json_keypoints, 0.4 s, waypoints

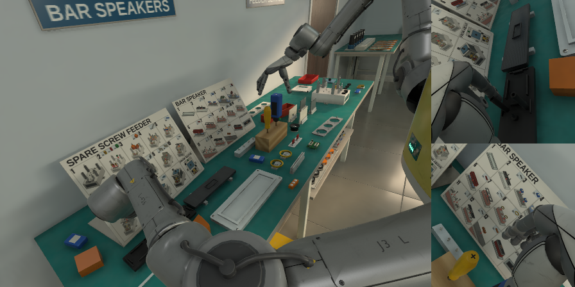R 481 -473 254, 0 0 -100, 100 0 0, 104, tips 9 -10 133, 25 112 135, 7 113 135, -11 113 131. L 747 134 48, 0 0 -100, -13 99 0, 63, tips 10 4 134, 16 -103 136, 7 -48 68, -11 -45 61. Base. Camera 400 510 565, 32 -81 -49, -95 -30 -11
{"right": {"points": [481.3, -473.4, 373.8, 419.1, -473.1, 253.9, 542.8, -473.1, 253.6], "thumb": [8.8, -9.9, 133.1], "index": [24.9, 112.2, 134.9], "middle": [6.5, 112.7, 135.4], "ring": [-11.4, 113.1, 131.4]}, "left": {"points": [747.3, 134.1, 167.6, 741.9, 175.3, 47.6, 752.7, 93.0, 47.6], "thumb": [9.7, 3.6, 134.0], "index": [16.3, -103.2, 135.8], "middle": [6.6, -48.1, 68.1], "ring": [-10.8, -45.4, 61.1]}, "base": [0.0, 0.0, 0.000]}

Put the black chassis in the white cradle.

{"right": {"points": [481.2, -473.4, 374.0, 419.3, -473.2, 254.0, 543.0, -473.2, 253.9]}, "left": {"points": [747.8, 135.7, 175.4, 743.6, 169.5, 55.3, 752.6, 101.5, 55.4], "thumb": [9.1, -8.6, 136.0], "index": [16.3, -91.4, 137.3], "middle": [6.6, -47.9, 68.0], "ring": [-10.8, -46.2, 60.7]}}
